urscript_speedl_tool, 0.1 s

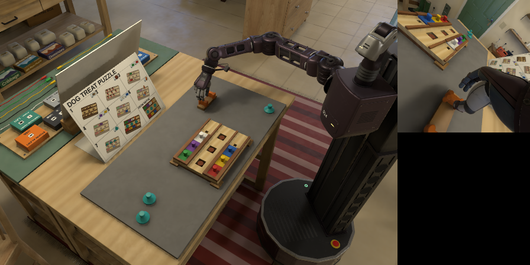R 24 1038 1202, 0 100 -1, -55 0 -83, 28, tips 13 19 105, 20 59 105, 6 60 105, -8 33 55, -18 33 50. Base. Camera 1120, 0 73 68, 100 0 0

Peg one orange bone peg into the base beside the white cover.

speedl(in_tool([-0.003, -0.004, 0.008, 0.00, 0.00, 0.00]), a=5)
rq_move(166)
set_thumb([0.000, 0.000, 0.000])
set_index([0.000, 0.000, 0.000])
set_middle([0.000, 0.000, 0.000])
set_ring([0.000, 0.000, 0.000])
set_little([0.000, 0.000, 0.000])
set_base([0.000, 0.000, 0.00])
